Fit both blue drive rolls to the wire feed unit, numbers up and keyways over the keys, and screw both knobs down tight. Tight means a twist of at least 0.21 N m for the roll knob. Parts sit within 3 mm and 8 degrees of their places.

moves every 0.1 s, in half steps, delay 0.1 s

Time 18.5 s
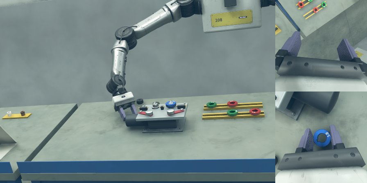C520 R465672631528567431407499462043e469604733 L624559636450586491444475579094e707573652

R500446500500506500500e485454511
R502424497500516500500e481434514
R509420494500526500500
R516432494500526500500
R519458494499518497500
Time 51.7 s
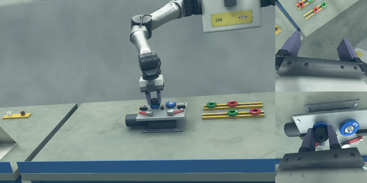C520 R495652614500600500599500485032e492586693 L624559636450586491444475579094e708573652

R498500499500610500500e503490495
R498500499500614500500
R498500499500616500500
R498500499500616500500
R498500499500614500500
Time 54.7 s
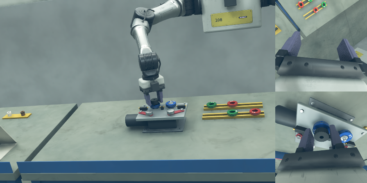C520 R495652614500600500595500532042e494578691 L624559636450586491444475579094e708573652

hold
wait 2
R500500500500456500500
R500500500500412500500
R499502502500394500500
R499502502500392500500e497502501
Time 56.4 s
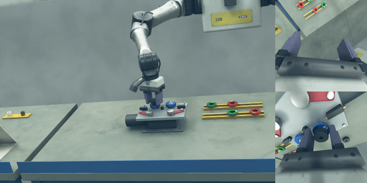C520 R495652614500600500414500551041e493582692 L624559636450586491444475579094e708573652

R500500500500392500500
R500500500500392500500e500498500
R500502500500392500500
R500500500498392499500
R500498500500392500500
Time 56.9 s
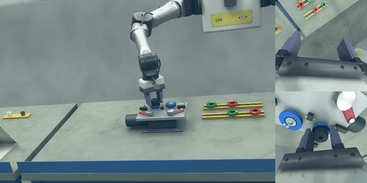C520 R495652614500600500411500455041e493583692 L624560636450586491444475579094e708573652

R500500500500392500500
R500500500500392500500
R499500502500392500500
R499500502500392500500
R500502500500398500500
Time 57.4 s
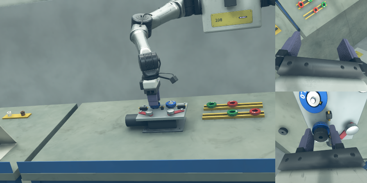C520 R495652614500600500488500401041e492584693 L624559636450586491444475579094e708573652

R501500498500434500500
hold
hold
R500500500500500500482
hold
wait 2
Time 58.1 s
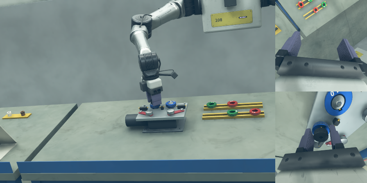C520 R495652614500600500537500407041e492585693 L624559636450586491444475579094e708573652

hold
hold
R498500499500508500500
R498500499500544500500e503492495
R498500499500584500500
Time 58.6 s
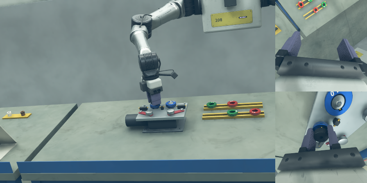C520 R495652614500600500535500406032e492585693 L624559636450586491444475579094e708573652

R498500499500604500500
R498500499500606500500
R498500499500606500500
R498500499500608500500
R498500499500608500500
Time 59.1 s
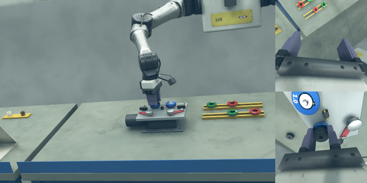C520 R495652614500600500460500408032e492584693 L624560636450586491444475579094e708573652

R498500499500608500500
R498500499500608500500e503490495
R498500499500608500500
R498500499500608500500
R498500499500608500500
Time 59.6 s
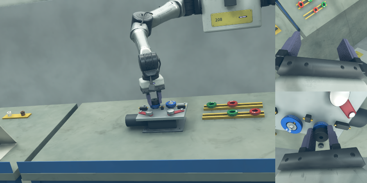C520 R495652614500600500400500492032e493582692 L624559636450586491444475579094e708573652

R498500499500608500500
R498500499500608500500
R498500499500608500500
R498500499500608500500
R498500499500608500500
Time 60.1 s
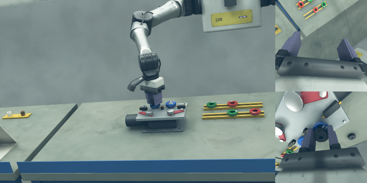C520 R495652614500600500437500578032e493581692 L624559636450586491444475579094e708573652

R498500499500608500500
R498500499500608500500e505490493
R498500499500604500500
R498500499500592500500
R498500499500576500500
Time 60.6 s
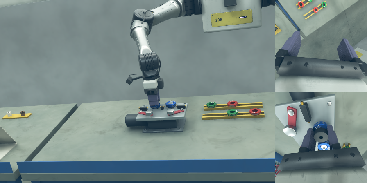C520 R495652614500600500528500596032e494579692 L624560636450586491444475579094e708573652

R498500499500560500500
R498500499500546500500
R498500499500528500500
hold
hold
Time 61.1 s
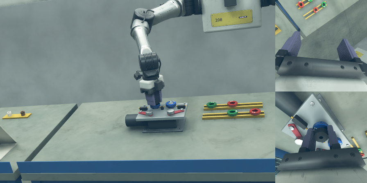C520 R495652614500600500569500572032e494579691 L624559636450586491444475579094e708573652

R498500499500504500510
hold
hold
hold
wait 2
R502496501
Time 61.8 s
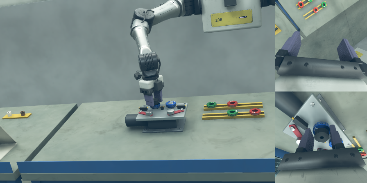C520 R495652614500600500571500571042e494579691 L624559636450586491444475579094e708573652

R501476503
R500454510500496500503
R500458539500484500500
R500476570500472500500
R500502592500468500500
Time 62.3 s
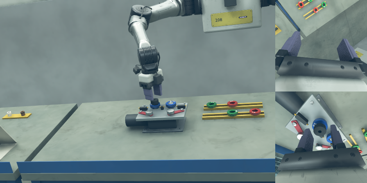C520 R495646616500600500569500572045e490573695 L624559636450586491444475579094e708573652

R502520599500466500500e442480574
R502528599503466499500
R503530597503466499500e450512572
R502532596501466498500e450524580
R501538593500466500500
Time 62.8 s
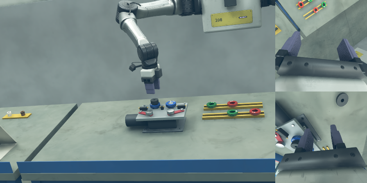C520 R495649642499600500542500591045e475570714 L624559636450586491444475579094e708573652

R501554576500466500500
R501570554501468498500
R501562527501476498500e491542513
R500542510500486500500
R499518502
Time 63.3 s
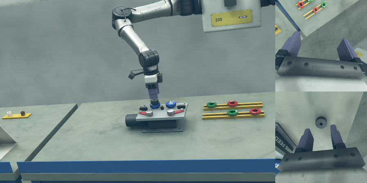C520 R495663660500600500515500599045e468578726 L624560636450586491444475579094e708573652

hold
R500500500
hold
R501504498
R501518498
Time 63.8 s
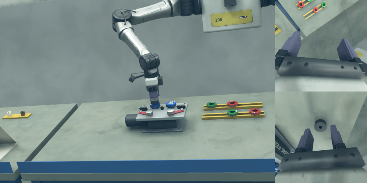C520 R495666660500600500513500599045e468580726 L624559636450586491444475579094e708573652

R501534498
R501538498
R501532498
R499522497
R498518499500500500495
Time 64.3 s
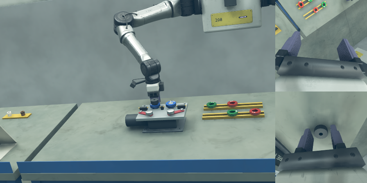C520 R496674659500600500513500599045e469583724 L624559636450586491444475579094e708573652

R500510500
R500506500
hold
hold
R500500500500500500486
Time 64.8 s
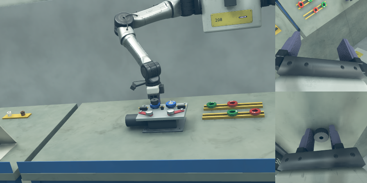C520 R495676659500600500513500599040e470585723 L624559636450586491444475579094e708573652

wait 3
R500500500500500500492
hold
hold
R502478497500496500500
R503458492500492500500
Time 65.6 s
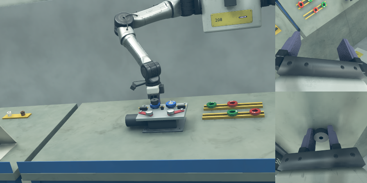C520 R495675659500600500512500599033e470585723 L624559636450586491444475579094e708573652

R505452486500480500500
R504462483500468500500
R508468478500462500500
R507470476500462500500
R508472474500462500500e508486478
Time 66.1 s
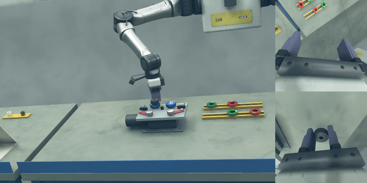C520 R497665655500600500488500599033e470581723 L624560636450586491444475579094e708573652

R509474472500462500500e511486476
R510476471500460500500e513490475
R509478470500460500500e512492479
R509480470500462500500e513492477
R510482468500462500500
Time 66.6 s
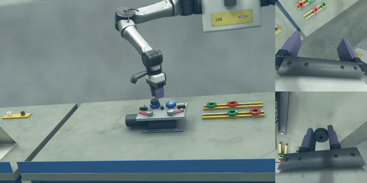C520 R499658647500600500454500589033e473578717 L624560636450586491444475579094e708573652

R511480466500462500500
R511482466500462500500
R511482466500462500500
R510484468499462502500
R511484466499462502500
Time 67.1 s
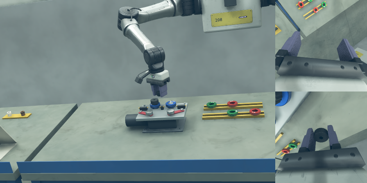C520 R502654639500600500426500567033e477577711 L624559636450586491444475579094e708573652

R511482466500462500500
R511482466500462500500
R511482466500462500500
R510482468500460500500
R510482468500460500500
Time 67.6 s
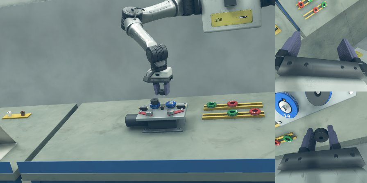C520 R505649630500600500407500537033e481576704 L624560636450586491444475579094e708573652

R511484466500462500500
R511484466500462500500
R511484466500462500500
R511484466500462500500
R512486465500462500500
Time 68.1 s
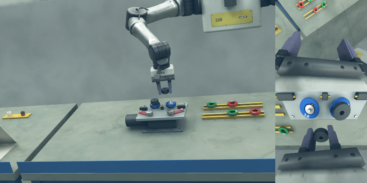C520 R508645621500600500400500502033e487576698 L624559636450586491444475579094e708573652

R509488465499462502500
R509494465499462502500
R511498466500464500500
R509508472500476500500
R508516481498490499500
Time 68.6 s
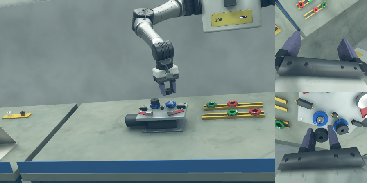C520 R511643612500600500405500469033e495578691 L624559636450586491444475579094e708573652

R503516492
hold
hold
hold
R500508500
R500516500
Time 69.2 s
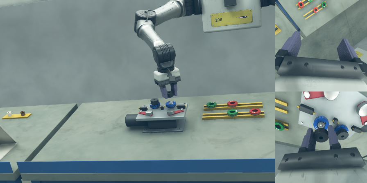C520 R511645610500600500406500467033e497580689 L624559636450586491444475579094e708573652

R500520500e505502496
R498520499
R499516497
R500512500
R502508501
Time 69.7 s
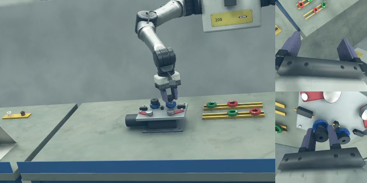C520 R511649610500600500406500467033e498581688 L624559636450586491444475579094e708573652

R500508500
hold
hold
hold
R501500498500540500500
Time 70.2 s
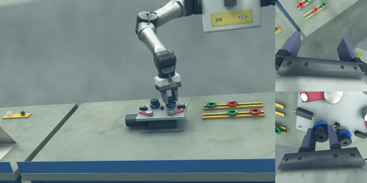C520 R511651610500600500406500467033e499582688 L624560636450586491444475579094e708573652

R501500498500582500500
R501500498500602500500
R500500500500602500500
R501500498500602500500
R501500498500602500500
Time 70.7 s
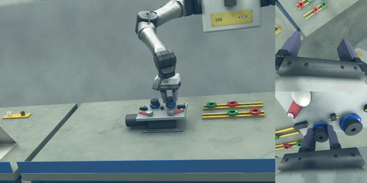C520 R511651610500600500408500540033e499582688 L624560636450586491444475579094e708573652

R501500498500602500500
R501500498500602500500
R501500498500602500500
R501500498500602500500e505488496
R499500497500604500500
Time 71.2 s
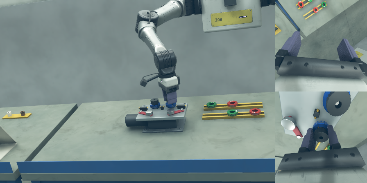C520 R511651610500600500478500598033e499581687 L624560636450586491444475579094e708573652

R499500497500604500500
R499500497500602500500
R499500497500602500500
R499500497500602500500
R499500497500596500510
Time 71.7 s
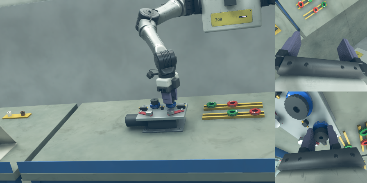C520 R511651610500600500566500575033e500578687 L624560636450586491444475579094e708573652

R499500497500560500508
R499500497500524500500
hold
hold
hold
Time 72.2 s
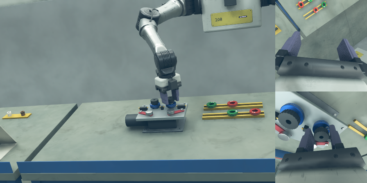C520 R511651610500600500588500547041e501578686 L624559636450586491444475579094e708573652

hold
hold
R500500500500454500500
R500500500500408500500
R500500500500388500500
R500500500500386500500
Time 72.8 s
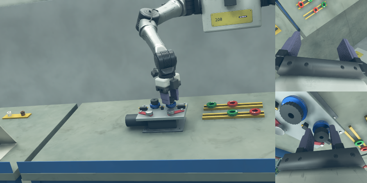C520 R511651610500600500569500572041e500579686 L624559636450586491444475579094e708573652

R502500501500386500500e497500501
R499500502500386500500
R500498500500386500500
R500500500500386500500
R500500500500386500500
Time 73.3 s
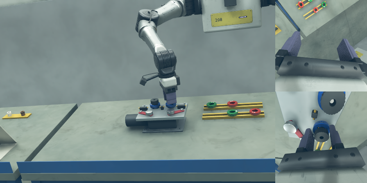C520 R511651610500600500473500596041e499580687 L624559636450586491444475579094e708573652

R500500500500386500500
R500500500500388500500
R500500500500388500500
R500500500500386500500
R500500500500386500500
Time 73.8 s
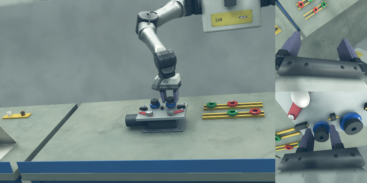C520 R512651610500600500403500526041e499582688 L624559636450586491444475579094e708573652

R500500500500388500500
R500498500500386500500e500498500
R500500500500386500500
R500498500500386500500
R499500502500388500500
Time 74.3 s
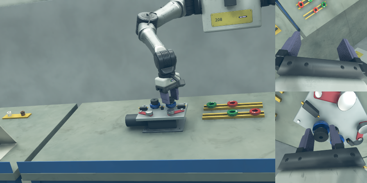C520 R512651610500600500422500437041e499583688 L624559636450586491444475579094e708573652

R500500500500388500500
R500500500500386500500
R500500500500386500500
R500500500500388500500
R500500500500386500500
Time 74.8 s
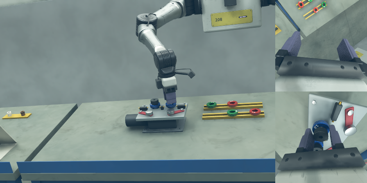C520 R511651610500600500514500401041e498584688 L624559636450586491444475579094e708573652

R500500500500386500500
R500500500500386500500e500498500
R500498500500388500500
R500498500500394500500
R500500500502432501500
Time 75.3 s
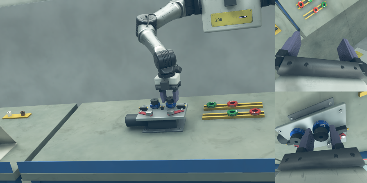C520 R511651610500600500592500462041e498585689 L624560636450586491444475579094e708573652

R500500500500474500500
R501500498500496500500
R500500500500500500486
hold
hold
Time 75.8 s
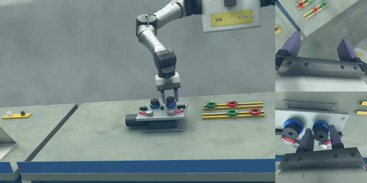C520 R511651610500600500600500502041e498585688 L624559636450586491444475579094e708573652

hold
hold
hold
R500500500500508500492
R500500500500546500500
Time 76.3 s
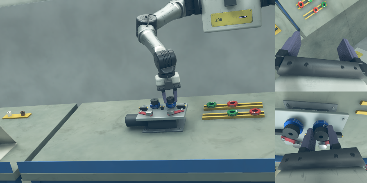C520 R511651610500600500600500502033e498585688 L624559636450586491444475579094e708573652

R500500500500588500500
R500500500500610500500
R500500500500614500500
R500500500500614500500e502490497
R501500498500614500500
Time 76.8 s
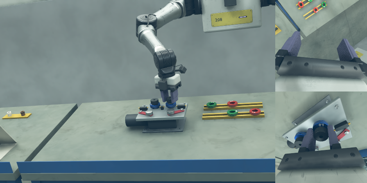C520 R511651610500600500575500434033e498585688 L624559636450586491444475579094e708573652

R501500498500614500500
R501500498500614500500
R501500498500614500500
R501500498500614500500
R501500498500614500500
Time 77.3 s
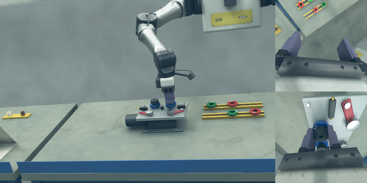C520 R511651610500600500491500400033e498584688 L624560636450586491444475579094e708573652

R501500498500614500500
R501500498500614500500
R499500497500614500500e504488498
R499500497500614500500
R499500497500614500500
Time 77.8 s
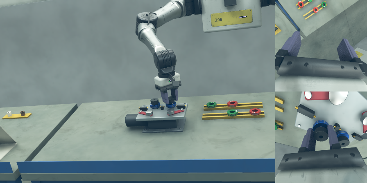C520 R511651610500600500406500467033e498582688 L624560636450586491444475579094e708573652

R499500497500614500500
R499500497500612500500
R499500497500614500500
R499500497500614500500
R499500497500614500500
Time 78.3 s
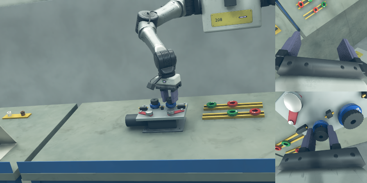C520 R511651610500600500423500564033e499581687 L624560636450586491444475579094e708573652

R499500497500614500500
R499500497500614500500
R498500499500614500500e505488496 Le500500500
R498500499500614500500
R498500499500614500500
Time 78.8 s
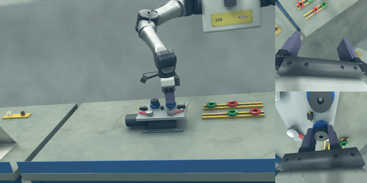C520 R512651610500600500517500599033e500579687 L624560636450586491444475579094e708573652

R498500499500614500500
R498500499500606500510
R498500499500568500508
hold
R498500499500504500500
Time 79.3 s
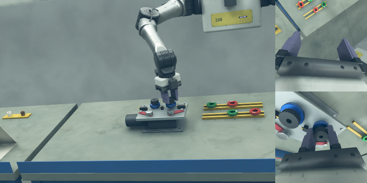C520 R511651610500600500588500548033e500577686 L624560636450586491444475579094e708573652

hold
R502500501500500500500
hold
R500500500
hold
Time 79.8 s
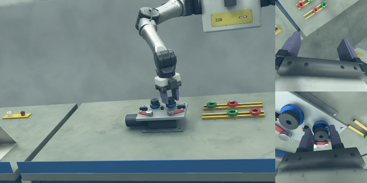C520 R511651610500600500589500546041e500577686 L624559636450586491444475579094e708573652

hold
R500500500500454500500
R500500500500408500500
R500500500500388500500
R500500500500386500500
R500500500500386500500
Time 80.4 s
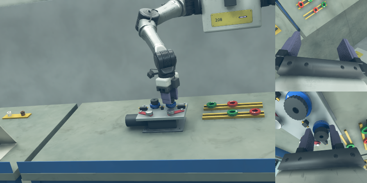C520 R511651610500600500554500584041e500579687 L624559636450586491444475579094e708573652

R500500500500386500500
R500500500500386500500
R500500500500386500500e499502502
R500500500500386500500
R500500500500386500500
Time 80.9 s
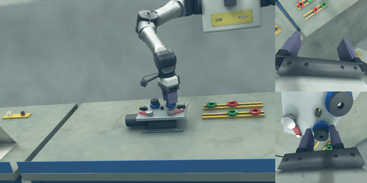C520 R511651610500600500454500589041e499581687 L624560636450586491444475579094e708573652

R500500500500386500500
R500500500500388500500
R500500500500388500500
R500500500500386500500
R500500500500386500500
